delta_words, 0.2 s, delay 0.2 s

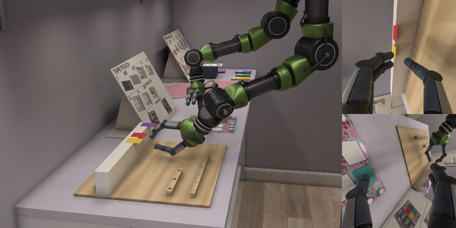R 86 485 1583, -9 59 -80, -32 -78 -54, 126, tips 0 -74 146, 12 74 147, -12 74 147. L -57 479 1280, -93 28 22, 27 96 -6, 22, tips 0 20 146, 12 -19 147, -12 -19 146. Base. Camera 562, -1 29 96, 100 3 0

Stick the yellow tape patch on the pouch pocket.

R right 4 up 8 near 1 tipaway 0 close 1t500499500i500500499m500499500 L left 23 down 5 away 1 tipleft 1 close 1t500500500i500500500m500500500 B500500500
